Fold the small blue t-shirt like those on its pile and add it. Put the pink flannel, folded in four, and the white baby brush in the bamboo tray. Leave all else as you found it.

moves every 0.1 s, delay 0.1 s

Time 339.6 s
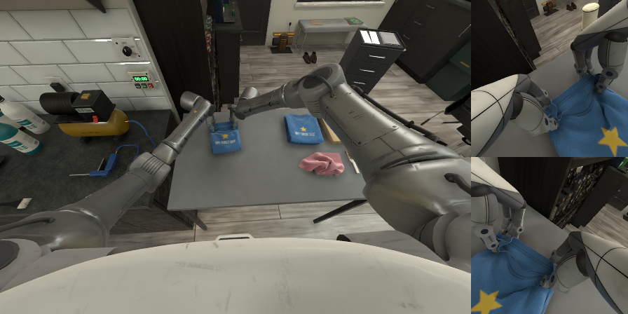C558 R500667410485595472471523593008t516533636i526555636m507559637r489561631e561565341 L473667405522594473498473404007t516465636i525441636m507442637r489444632e435615309

Rt502519495i498492497m499495497r500493500 Lt501490497i499505498m500506497
Rt504530490i496487494m499493495r500494500 Lt503479494i497509496m500509496
Rt505538485i495483492m499491494 Lt504469489i497512494m499512495
Rt505537485 Lt504465486i497514493m499512494r500501500
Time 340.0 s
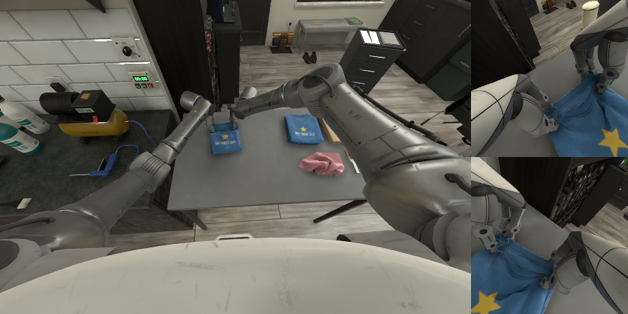C558 R500667410486595471471524593005t516533636i525552635m506556636r489554632e561565341 L473667404522594473498472404005t516466635i525447635m507443636r489448631e435615309

Rt505537486 Lt504465486i497514493m499513494
Rt505536486 Lt505464486
Rt504535486r500498499 Lt505464486
Rt504535486 L500500499t505464485i501515493
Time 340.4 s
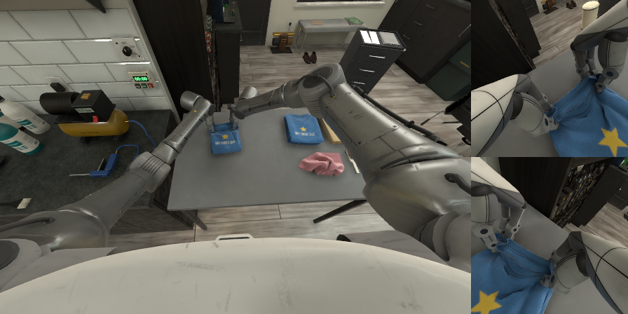C558 R500667410486595471471524593004t516535636i525554636m506557636r489553632e561565341 L473667404522594473498472404003t516465636i520448635m507445636r489449631e435615309

R501499498t504535486 L500499499t505464485
R501496498t504535486 L500496499t505464485m499512494
R501491497t504535486 L500492498t505464485
R500486496t504535486 L500487497t505464485
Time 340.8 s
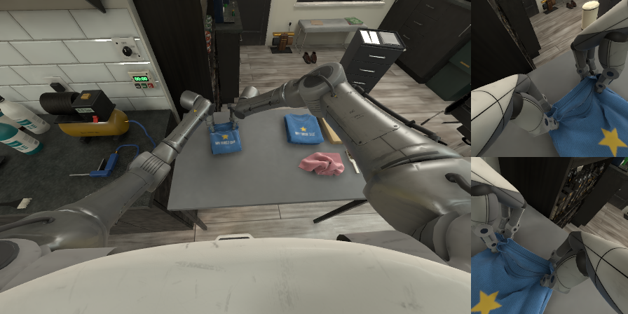C558 R501667410486595471471524593004t516535635i525554636m506557636r489553632e562565341 L473666404522594472498472404002t516465636i521448635m507445637r489449631e435615309

R500482495t504535486 L501482496501500500500t505464485
R501478494501500500500t504535486e505481502 L501479495502500500500t505464485
R502477492502500501500t504535486 L501477493503500500500t505464485
R501476491503500501500t504535486 L501477491503500500500t505464485
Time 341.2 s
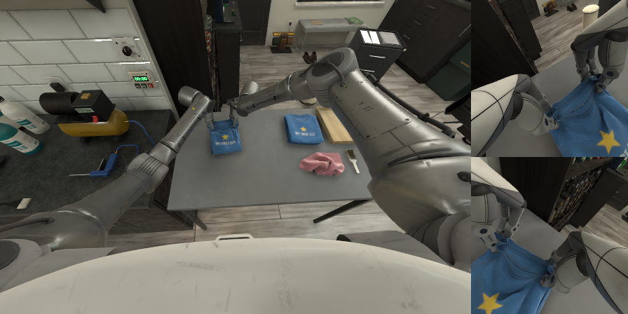C558 R501659408486595472471523593004t516535635i525554636m506557636r489553632e564558342 L473659403522594475499474403002t516465636i521448635m507445637r489449631e433616308

R502477489503500501500t504535486 L501477490503500500500t505464485
R502478488503500502500t504535486 L502479490503500500500t505464485
R502479487504500502500t504535486 L502479489503501500500t505464485e492502497
R502481487504500502500t504535486 L502481489503501500500t505464485e492501497
